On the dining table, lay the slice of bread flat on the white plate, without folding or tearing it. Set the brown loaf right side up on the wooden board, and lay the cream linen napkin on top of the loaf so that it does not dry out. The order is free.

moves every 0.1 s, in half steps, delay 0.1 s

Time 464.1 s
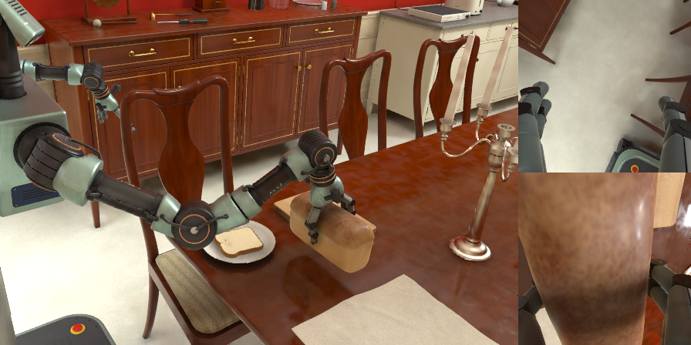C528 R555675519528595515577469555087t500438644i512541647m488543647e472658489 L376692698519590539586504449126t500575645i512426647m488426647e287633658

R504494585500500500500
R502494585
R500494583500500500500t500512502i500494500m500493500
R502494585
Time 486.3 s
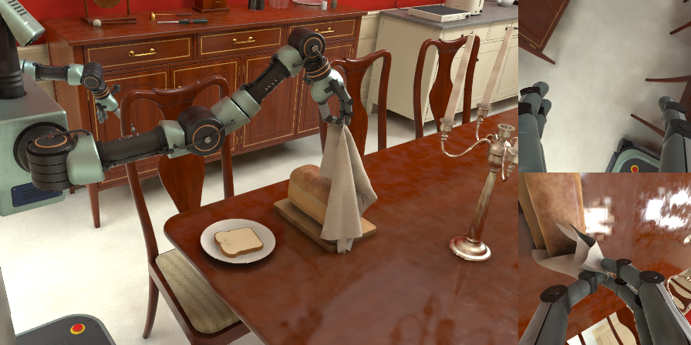C528 R558623562548586517568451554000t500493646i512503646m488502647e471618524 L376692698519590539586504449126t500575645i512426647m488426647e287633658

R452548566500500516500
R453554562500498516500
R455558560500498514500
R457558556500500514500
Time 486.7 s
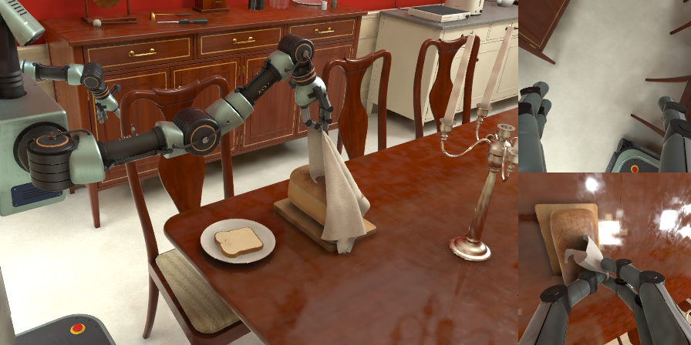C528 R548634577537591517573460555000t500494646i512503646m488502647e468622532 L376692698519590539586504449126t500575645i512426647m488426647e287633658

R460560553502500514500
R463562547502498512500
R468560542501498508500
R473560534501500504500
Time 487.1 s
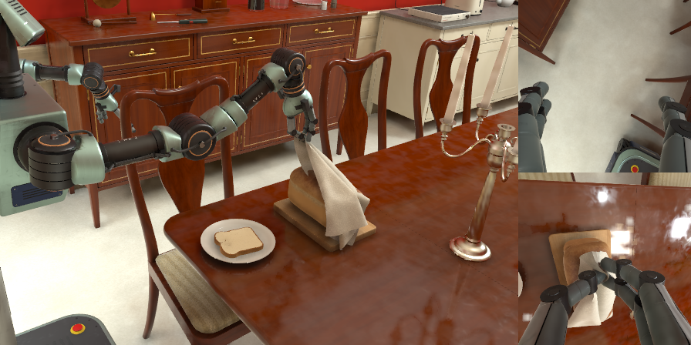C528 R540647588529594518576466555000t500494646i512503646m488502647e465629537 L376692698519590539586504449126t500575645i512426647m488426647e287633658

R475562531501500504500
R476560527501500504500
R481552521
R486540516502500502500
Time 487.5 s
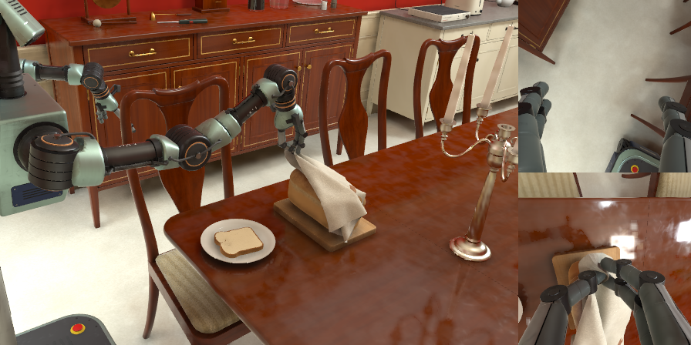C528 R534662596525595518577469555000t500494646i512503646m488502647e462638541 L376692698519590539586504449126t500575645i512426647m488426647e287633658

R491520509
R496504499
R499498496500500500500
hold
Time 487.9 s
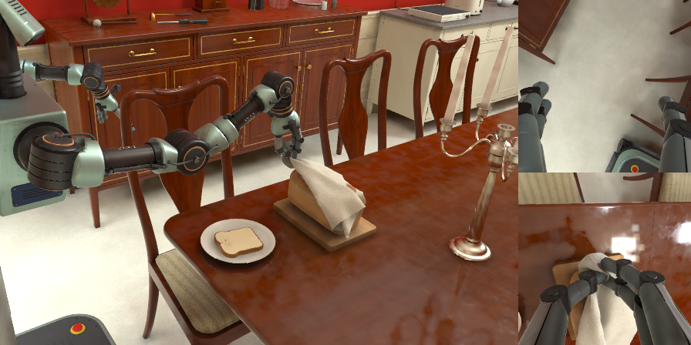C528 R532666598525595519577469555000t500494646i512503646m488502647e460641542 L376692698519590539586504449126t500575645i512426647m488426647e288633658

hold
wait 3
R493500491
R488502484
R487504482
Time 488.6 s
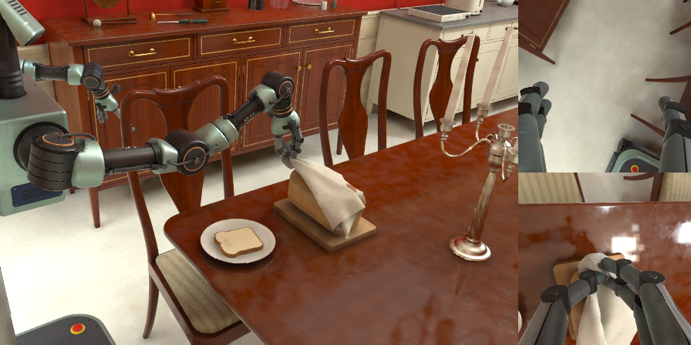C528 R532666598524595519577469555000t500494646i512503646m488502647e460642541 L376692698519590539586504449126t500575645i512426647m488426647e287633658

R488502484
R492502489
hold
hold
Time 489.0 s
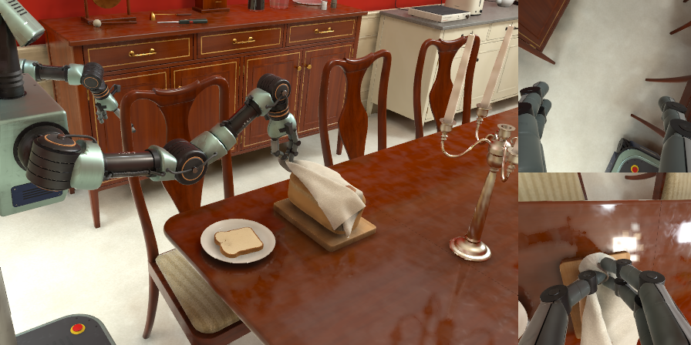C528 R530667595525595519577469555000t500494646i512503646m488502647e459648540 L376692698519590539586504449126t500575645i512426647m488426647e287633658

hold
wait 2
R501498496
R501498494
hold
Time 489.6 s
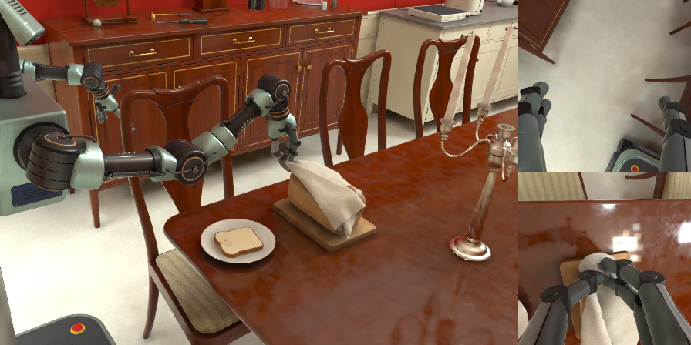C528 R530667595524595518577469555000t500494646i512503646m488502647e459648540 L376692698519590539586504449126t500575645i512426647m488426647e287633658

hold
R498498498
hold
Rt500522487i500485492m500483490
R498496498t500501496i500505498m500503497
R498494498t500477500i500520501m500526500
Rt500473501i500527501m500531500
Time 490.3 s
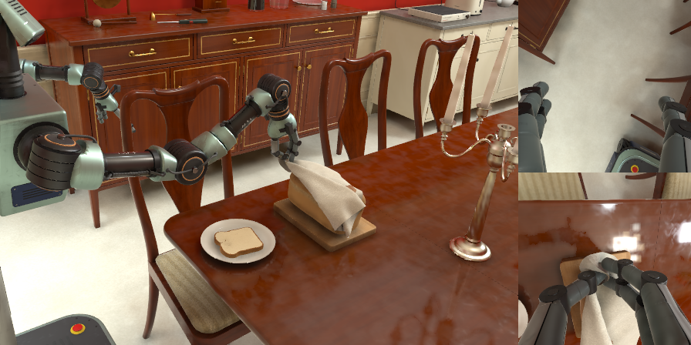C528 R530667595524595518577469555000t500493644i512506645m488504646e459648540 L376692698519590539586504449126t500575645i512426647m488426647e287633658

R499496496t500470502i500526502m500528501
R499494496t500483500i500520500m500518499
R498480498i500511500
R496460501m500504500
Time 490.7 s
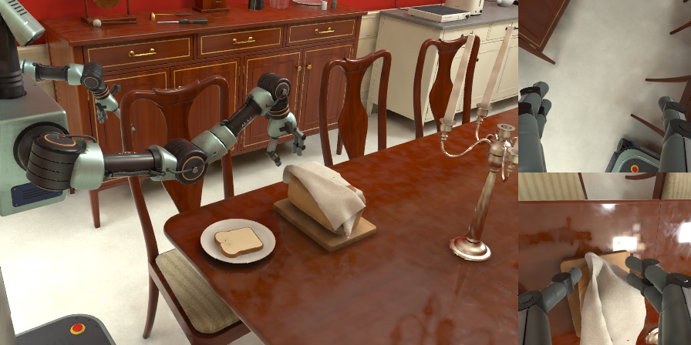C528 R530666594524595518578469555056t500462646i512535647m488535647e459647540 L376692698519590539586504449126t500575645i512426647m488426647e287633658

R493440507502500498500
R493428509505500497500
R493428507
R493444503502500498500
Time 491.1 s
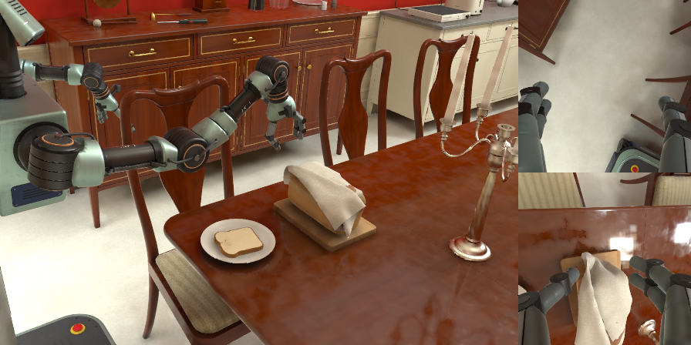C528 R528652597526594520577467555060t500460646i512538647m488538647e460640542 L376692698519590539586504449126t500575645i512426647m488426647e287633658

R496462501
R498482500
hold
hold
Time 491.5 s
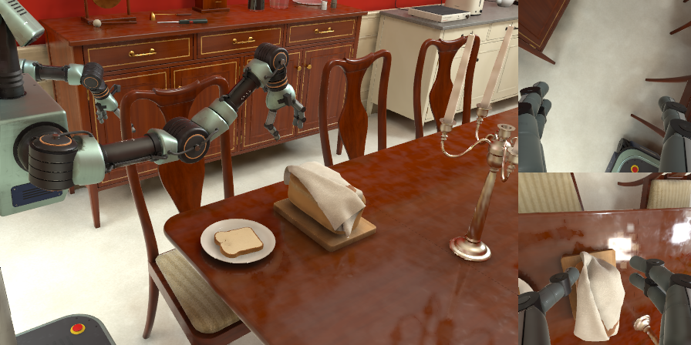C528 R528646597526594521577467555060t500460646i512538647m488538647e460634543 L376692698519590539586504449126t500575645i512426647m488426647e287633658

hold
hold
hold
hold
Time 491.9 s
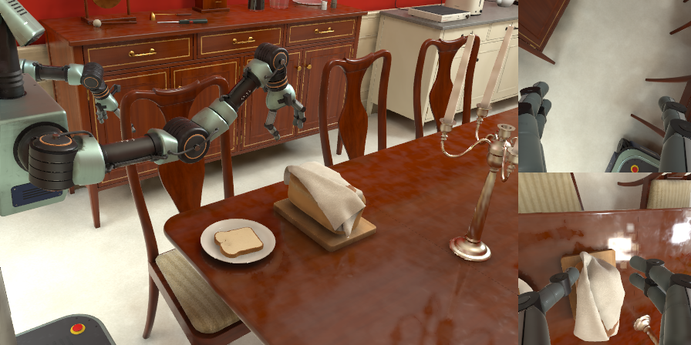C528 R528646597526594521577467555060t500460646i512538647m488538647e460634543 L376692698519590539586504449126t500575645i512426647m488426647e287633658

hold
hold
hold
hold
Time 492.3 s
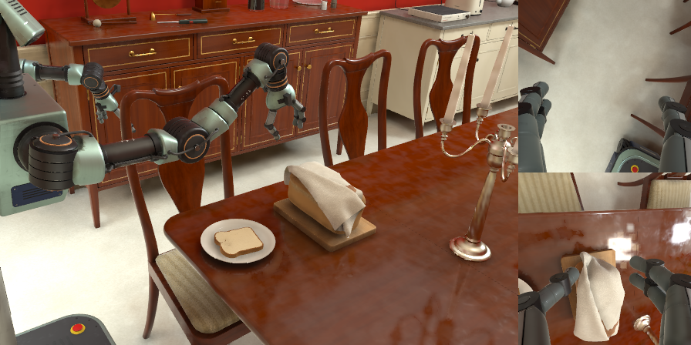C528 R528646597526594521577467555060t500460646i512538647m488538647e460634543 L376692698519590539586504449126t500575645i512426647m488426647e287633658

done
